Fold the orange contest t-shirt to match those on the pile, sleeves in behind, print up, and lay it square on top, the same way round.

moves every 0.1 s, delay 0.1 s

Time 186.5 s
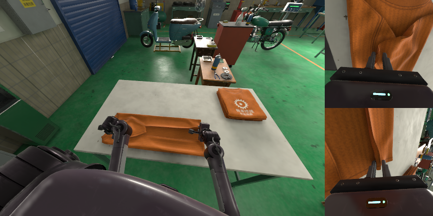C549 R566668348507573568507432573016e558626220 L439667334503597525510475596021e457626241 E520549

R499494483488500502513 L499497489495500501509
R499492487485500502500 L501494494494500501500e454498506
R499490488484500502505 L502490495493500500514e450495512
R499488488484500502500 L504485495493500500500e453492515
R500485489484500502504 L506482495494500500503e460490515
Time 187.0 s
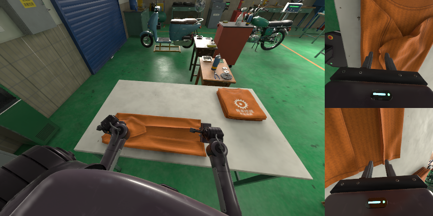C549 R566665339505587549509450586034e558626222 L439664329501599515510485598035e436624241 E520549

R500484490485500502500 L507480496495500500500e468491516
R501486492487500501500 L507480496495500500503e476492516
R501488495489500501500 L507482497496501500500e488496511
R501490497491500501500 L506485498497500500500e499500505
R501493497495500501500 L503491498498500500500e503501502
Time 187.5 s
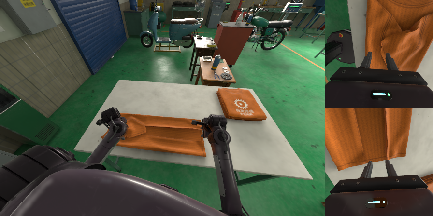C549 R566657335503597525510475596038e559624233 L443654328501600505511495599041e420620248 E520549

R501497498498500500503 L501496498e503501501
R500499498500500500500
hold
hold
R501500499500500500503
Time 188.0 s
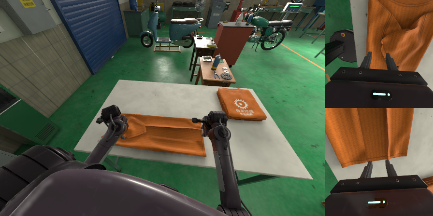C549 R566656334502598521510479597038e559624235 L443652327501600503511496599041e420620248 E520549

hold
hold
R501499499
R501496499e501496502 L501496499e500497502
R500490499e501490501 L501490499e500491502
R500482499e500483501 L500482499e500484502
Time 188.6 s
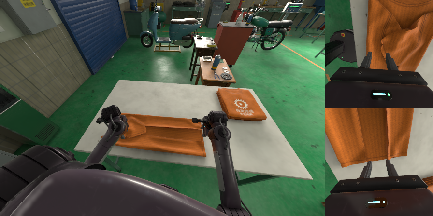C549 R566656335502598521510479597041e559624235 L443652327501600503511496599041e420620248 E520549

R500476499e500479502 L500476498e499480502
R500473499e500478503 L500473498e499479502
R500476499e500479502 L501476498e499479503
R501478499e500479501 L501478499e501480502
R501480498e500479501 L501480499e501480502
